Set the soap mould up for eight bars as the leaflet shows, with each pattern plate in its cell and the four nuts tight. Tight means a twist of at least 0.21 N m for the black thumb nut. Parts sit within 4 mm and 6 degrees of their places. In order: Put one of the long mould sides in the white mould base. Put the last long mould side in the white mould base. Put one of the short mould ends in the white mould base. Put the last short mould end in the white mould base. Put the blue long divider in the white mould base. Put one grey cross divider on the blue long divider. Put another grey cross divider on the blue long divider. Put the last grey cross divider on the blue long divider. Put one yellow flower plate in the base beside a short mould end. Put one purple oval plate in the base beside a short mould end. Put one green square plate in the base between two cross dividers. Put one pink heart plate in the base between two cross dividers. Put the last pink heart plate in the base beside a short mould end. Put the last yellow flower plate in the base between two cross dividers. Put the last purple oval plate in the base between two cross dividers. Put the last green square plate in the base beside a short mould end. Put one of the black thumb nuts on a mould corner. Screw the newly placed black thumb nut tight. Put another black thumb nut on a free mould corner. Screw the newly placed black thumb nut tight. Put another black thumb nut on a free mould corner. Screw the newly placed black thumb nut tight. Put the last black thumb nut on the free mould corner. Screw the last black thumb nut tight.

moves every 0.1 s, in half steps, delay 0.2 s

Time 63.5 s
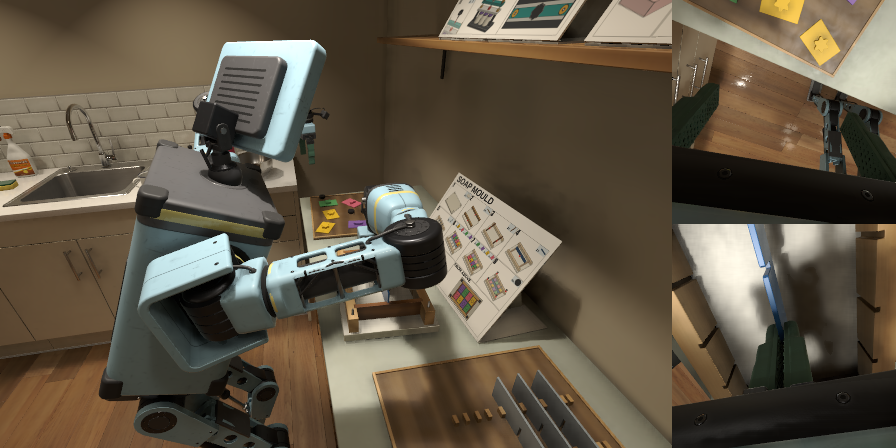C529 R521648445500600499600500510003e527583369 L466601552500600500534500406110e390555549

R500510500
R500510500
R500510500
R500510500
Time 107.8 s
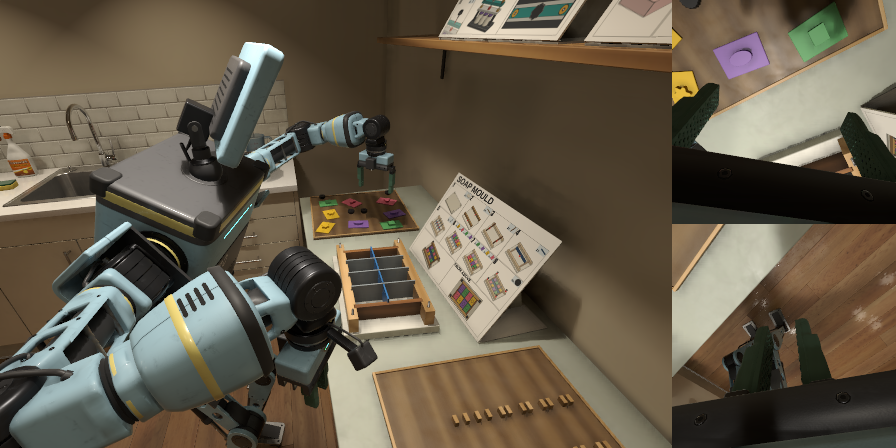C529 R485621333500600500462500407022e420577294 L527626534500600500582500443110e461587569

hold
hold
hold
L482510513500510500460
L463520528500520500460
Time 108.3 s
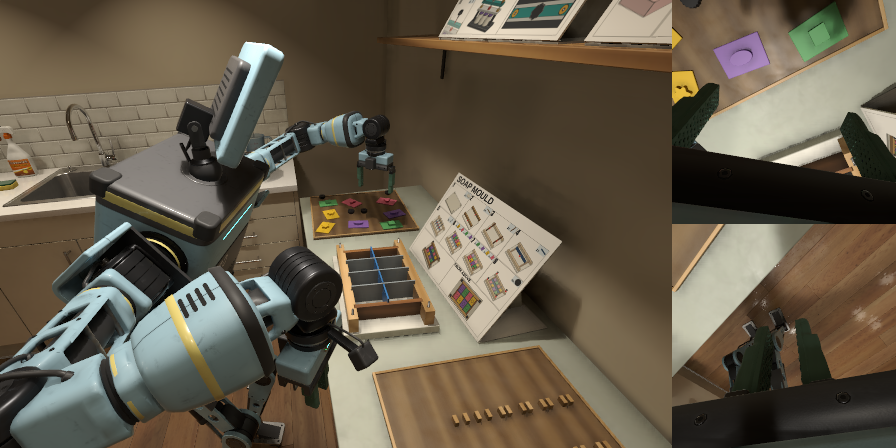C529 R485621333500600500462500407022e420577294 L527626534500600500582500443110e460587569

L440530544500530500460
L426538555500540500460
L418544562500544500469
L417546563500544500500
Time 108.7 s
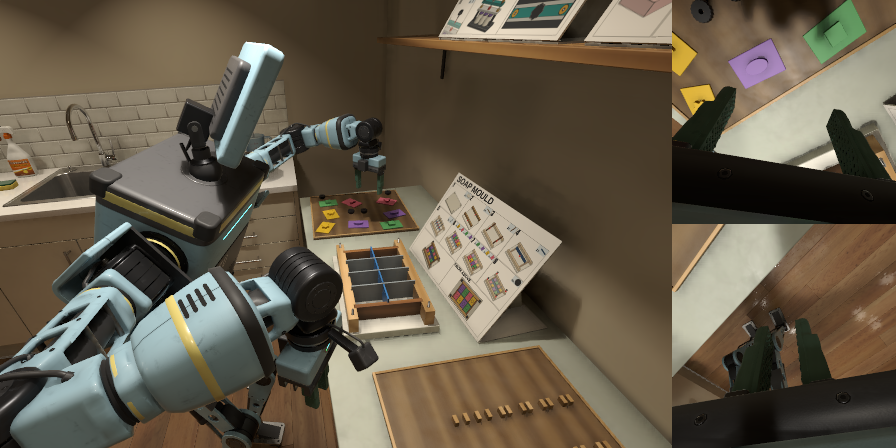C529 R485621333500600500462500407022e420577294 L517631541500600500570500429068e447592576

L416550561500542500500
L419554559501538502500e397532512
L424558556501532502500e406532504
L433560551501524502500e417524499
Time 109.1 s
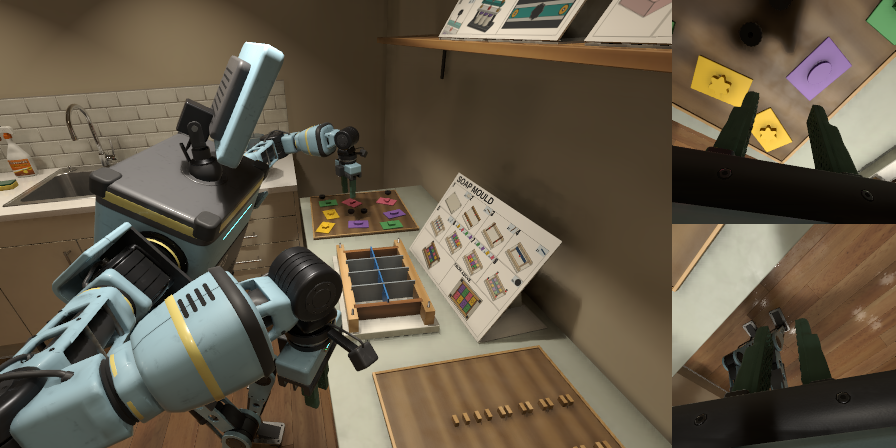C529 R485621333500600500462500407022e420578294 L499642554500600500544500410045e424599581

L450550538501516502500e437516497
L467536523501510502500
L485518509
hold
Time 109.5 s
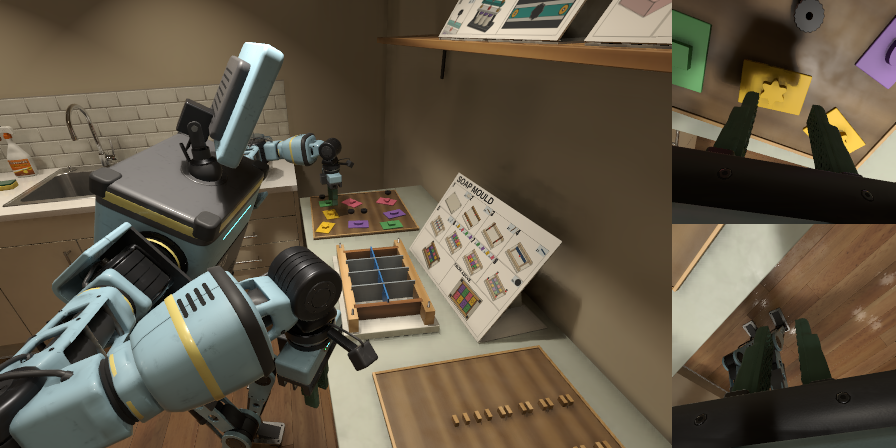C529 R485621333500600500462500407022e420577294 L485654564499600500528500404045e410603580

L501500502
hold
L500504500
L499524498
